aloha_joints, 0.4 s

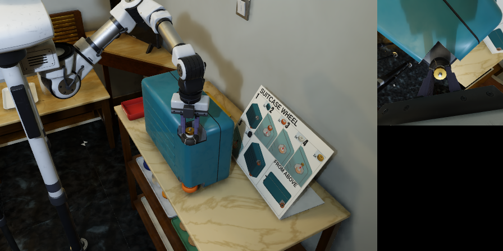R joints -11 124 94 108 58 77 -147, 559 -333 291, 0 1 -100, 82 -57 -1, 28. Torso joints 663. Base. Camera 153 -1120 1006, 36 70 -62, 89 -45 0
[-0.185, 2.157, 1.649, 1.883, 1.018, 1.343, -2.569, 0.26, 0.663, 0.000, 0.000, 0.000]

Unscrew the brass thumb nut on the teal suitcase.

[-0.185, 2.157, 1.649, 1.882, 1.018, 1.343, -2.568, 0.40, 0.663, 0.000, 0.000, 0.000]
